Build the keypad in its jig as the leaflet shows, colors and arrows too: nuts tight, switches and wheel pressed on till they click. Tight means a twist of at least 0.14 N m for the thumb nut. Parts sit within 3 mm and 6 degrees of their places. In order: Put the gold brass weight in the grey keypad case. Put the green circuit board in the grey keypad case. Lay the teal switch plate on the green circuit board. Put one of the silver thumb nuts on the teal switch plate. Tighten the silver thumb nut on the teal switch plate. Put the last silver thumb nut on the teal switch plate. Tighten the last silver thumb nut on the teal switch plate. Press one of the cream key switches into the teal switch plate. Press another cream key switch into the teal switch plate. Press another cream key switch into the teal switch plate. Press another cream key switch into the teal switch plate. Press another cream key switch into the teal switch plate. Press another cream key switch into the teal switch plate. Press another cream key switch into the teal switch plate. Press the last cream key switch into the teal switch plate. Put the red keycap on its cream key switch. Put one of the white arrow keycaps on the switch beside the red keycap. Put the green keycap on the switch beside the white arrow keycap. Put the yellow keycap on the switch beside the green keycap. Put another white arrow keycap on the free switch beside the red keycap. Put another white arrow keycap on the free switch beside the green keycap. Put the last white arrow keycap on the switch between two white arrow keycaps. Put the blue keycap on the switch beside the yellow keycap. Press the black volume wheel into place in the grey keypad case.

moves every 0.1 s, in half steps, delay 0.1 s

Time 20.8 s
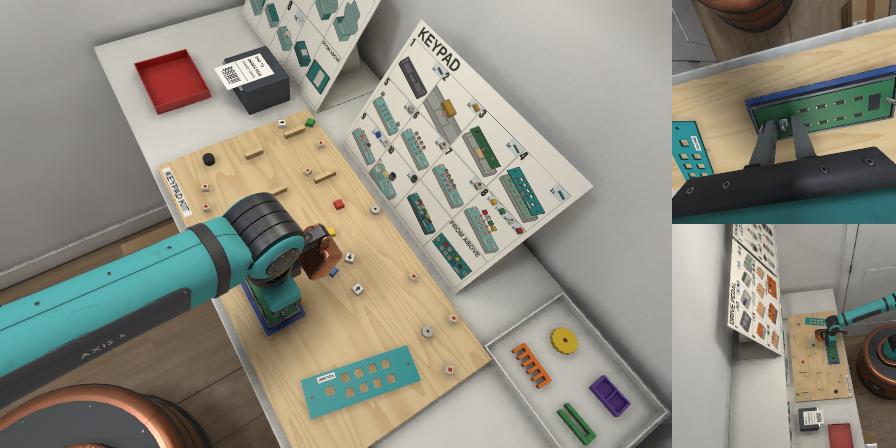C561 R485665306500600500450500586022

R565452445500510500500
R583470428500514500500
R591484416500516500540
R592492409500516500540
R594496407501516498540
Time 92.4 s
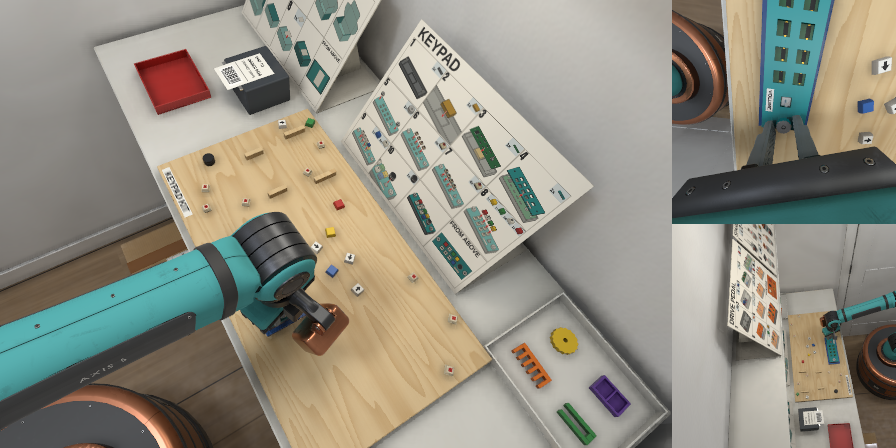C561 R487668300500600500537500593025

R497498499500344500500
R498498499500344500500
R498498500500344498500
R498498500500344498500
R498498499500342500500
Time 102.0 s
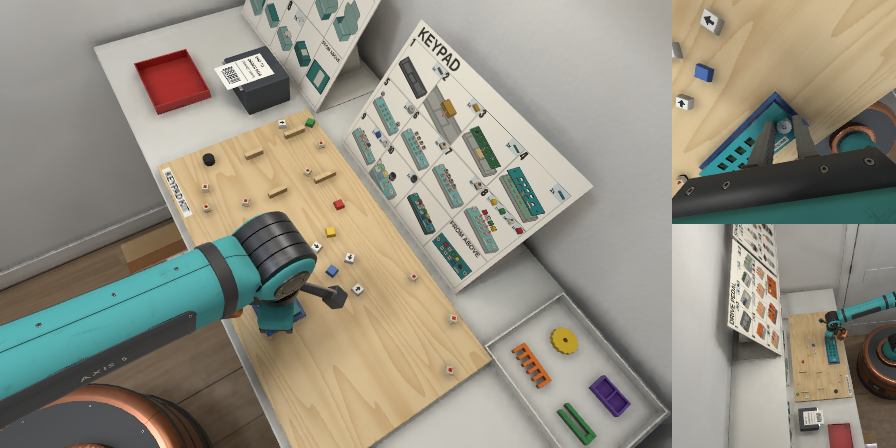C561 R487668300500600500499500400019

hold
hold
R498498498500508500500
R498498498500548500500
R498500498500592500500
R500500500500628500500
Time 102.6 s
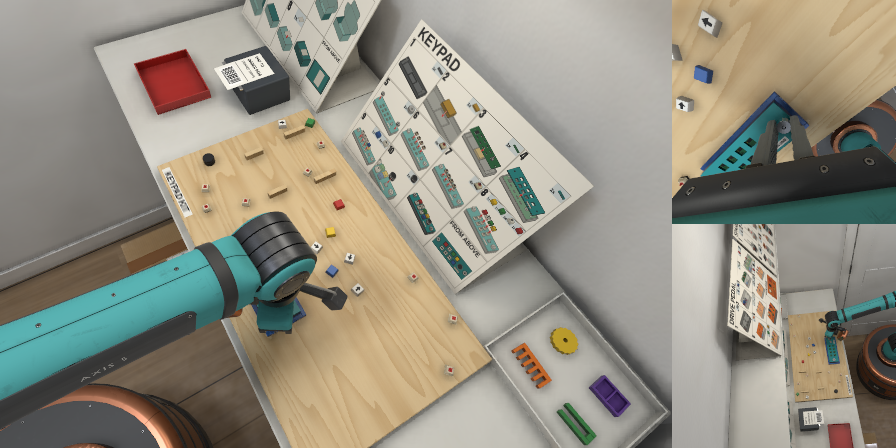C561 R487668300500600500488500401018

R500500500500646500500
R500500500500652500500
R502498499500656500500
R501498499500656500500
R499498497500658500500
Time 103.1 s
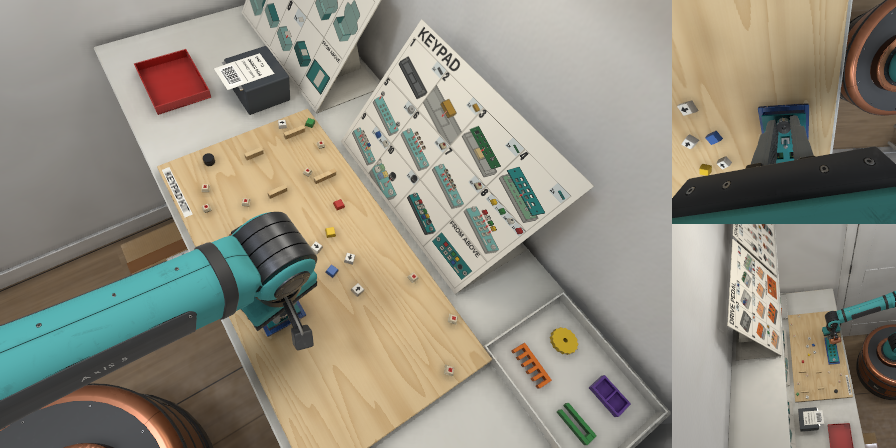C561 R487668300499600500407499463018

R499498497501658498500
R498498498500658498500
R498498498500656500500
R498498499500656500500
R497498499500656500500
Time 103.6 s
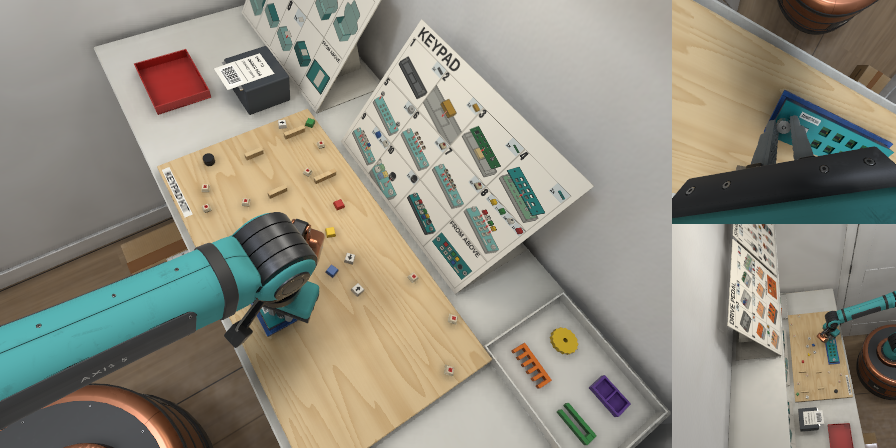C561 R488668300500600500415500553018

R497498500500656500500
R497498500500658500500
R498498499500658500500
R498498499500658500500
R498498500500656500500
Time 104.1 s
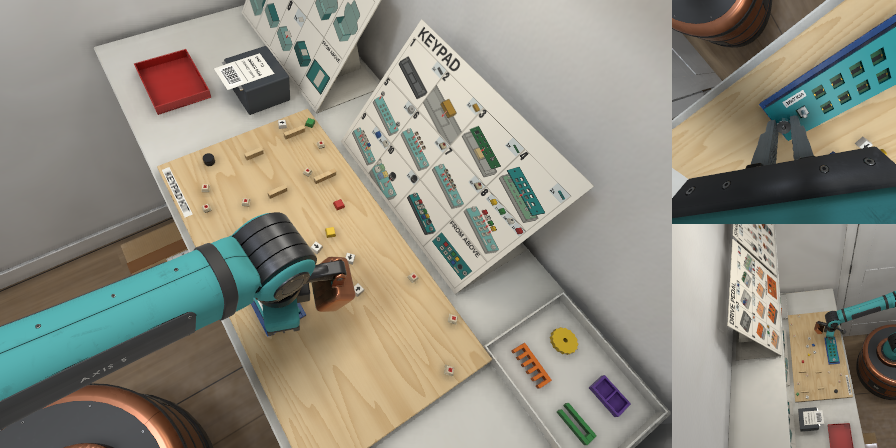C561 R488668300500600500513500599018

R498498498500656500500
R497498499500656500500
R497498499500658500500
R497498500500658500500
R497498500502658501500
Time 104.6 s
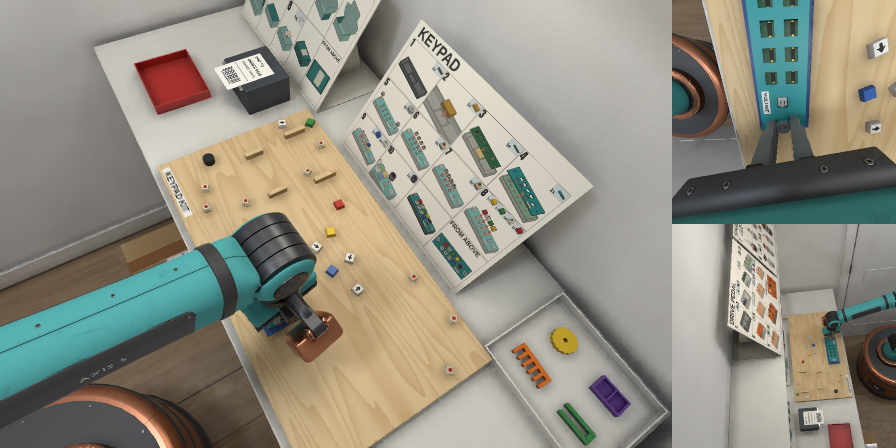C561 R487668300500600500588500548018

R498498499502656501500
R498498500502656500500
R500496498502648500500
R500496498500612500500
hold
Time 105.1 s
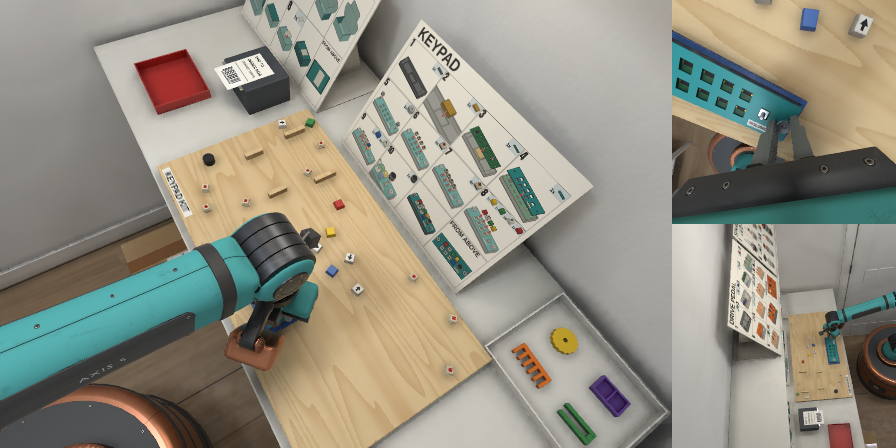C561 R487668300501600500587500451018

hold
hold
hold
hold
R499496498500500500515
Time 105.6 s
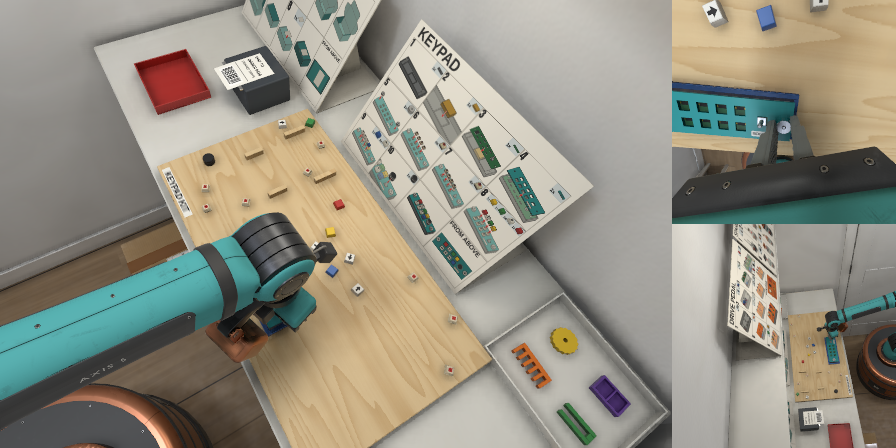C561 R487668300500600500576500435018

R499496498500500500507
hold
hold
R499500498500492500500
R499498498500454500500
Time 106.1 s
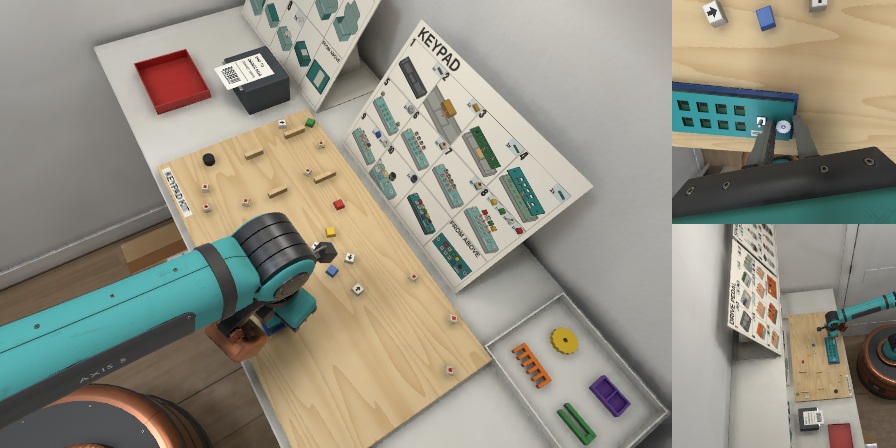C561 R487668300500600500576500435025

R500498500500410500500
R498498501500372500500
R498498501500354500500
R498498501500346500500
R500498500500344500500
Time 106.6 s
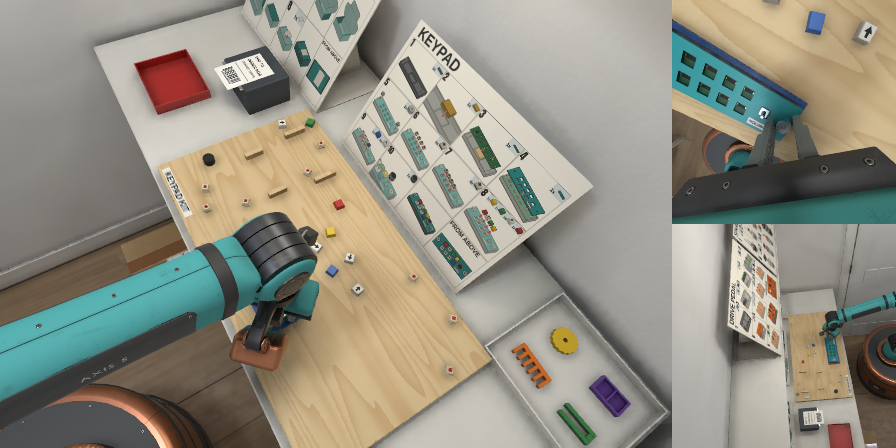C561 R487668300500600500600500494025

R500498500500344498500
R498498499501344498500
R496498498501344498500
R497496498500344500500
R499496498500342500500
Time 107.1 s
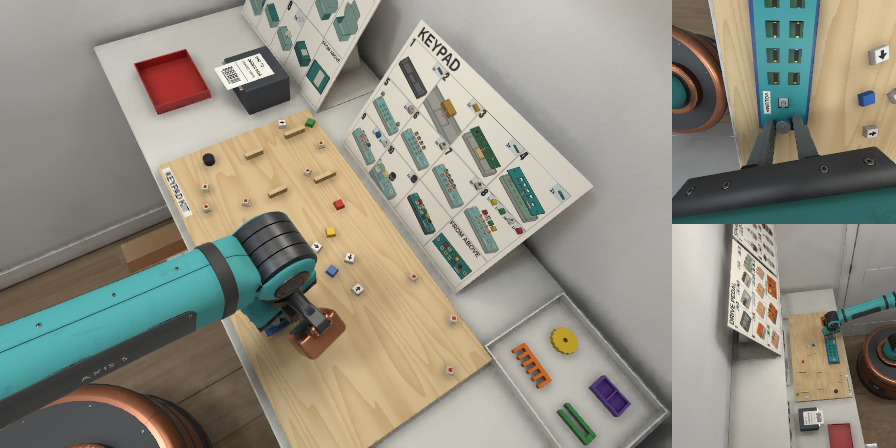C561 R488668300500600500556500583025

R499496498500342500500
R499498498500342500500
R498500498500344500500
R498500498500344500500
R499500497500344500500
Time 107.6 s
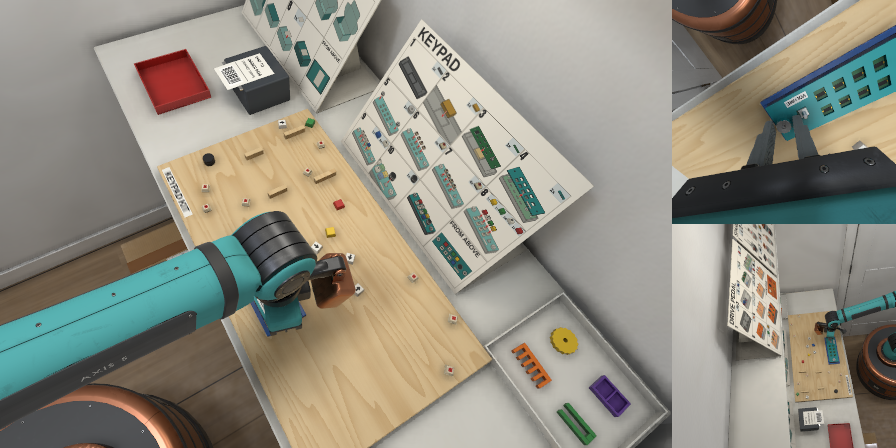C561 R488668300500600500456500590025

R498498499500342500500
R499496499500342500500
R497496499500342500500
R497496499500344500500
R498498498500344500500
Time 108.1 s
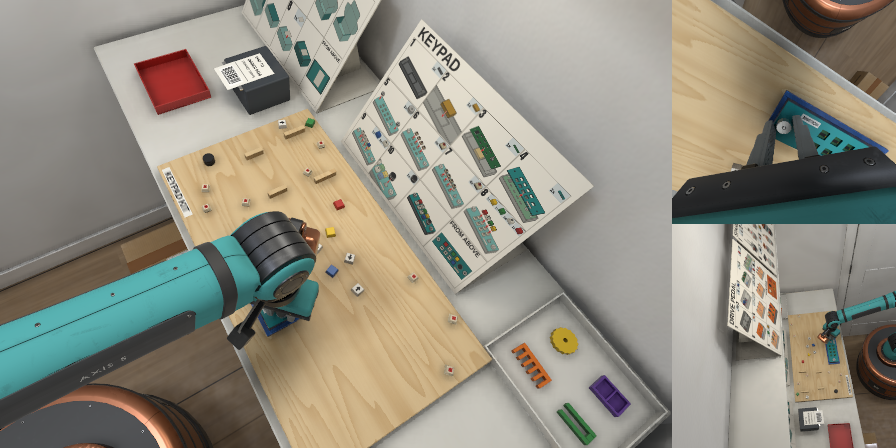C561 R487668300500600500400500507025

R498498498500344500500
R498498500500344500500
R500498500500344500500
R500498500500342500500
R500498500498350501500
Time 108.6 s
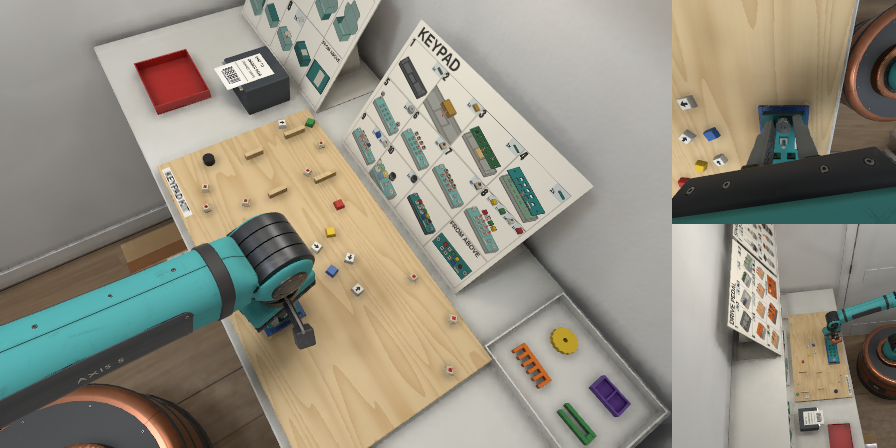C561 R487668300501600500443500418025

R497498499498388501500
hold
R498498498500472500500
hold
hold
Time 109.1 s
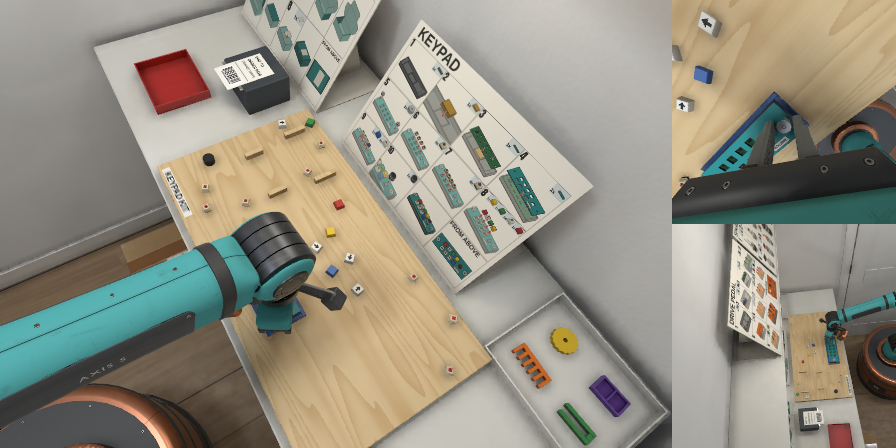C561 R487668300500600500499500400025

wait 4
R498498500
hold
hold
R498498500500500500475
hold
hold
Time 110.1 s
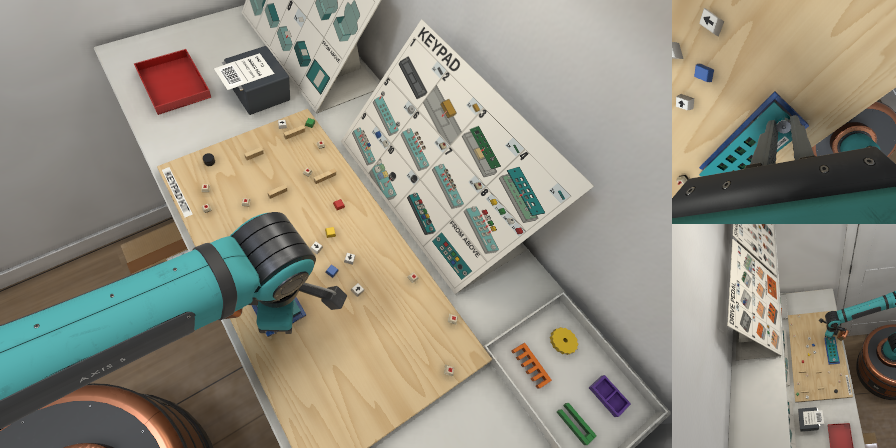C561 R487668300500600500499500400018

hold
R500498500500524500500
R500498500500568500500
R500498500500612500500
R500498498500640500500
R499498498500650500500
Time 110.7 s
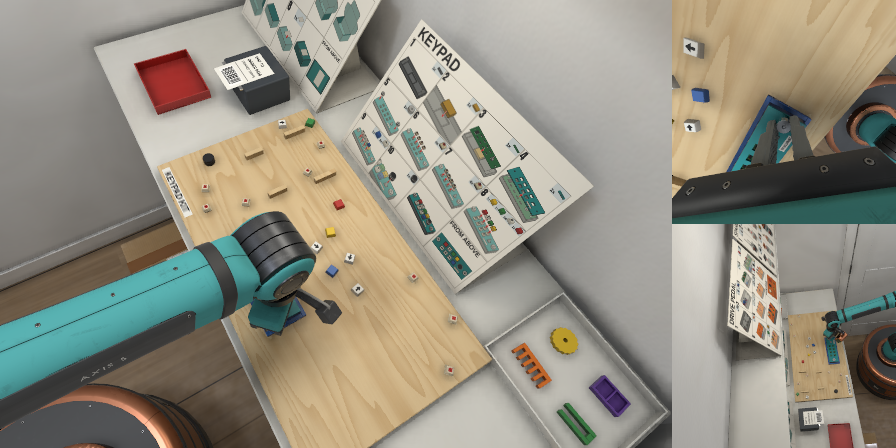C561 R487668300500600500455500411018

R499500498502654499500
R499500498502656499500
R498498499500656500500
R498498499500658500500
R499498498500658500500
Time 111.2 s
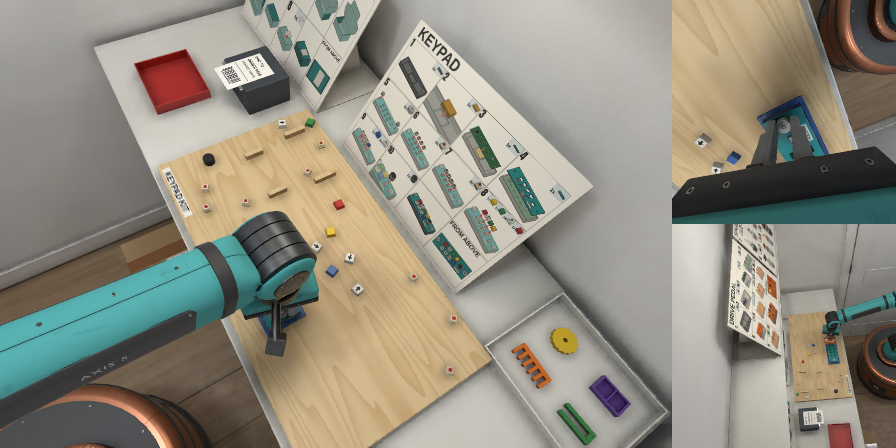C561 R487668300500600500400500503018

R498498498502658500500
R498498498502656500500
R497498499502656499500
R497500499500656500500
R499500499500658500500
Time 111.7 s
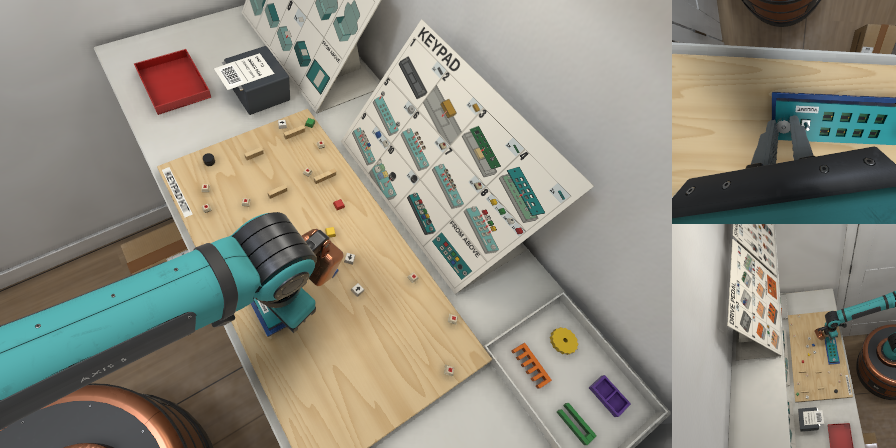C561 R488668300500600500452500588018

R498500499500658500500
R498500499500658500500
R496500499500656500500
R496500500500656500500
R496500501502658500500
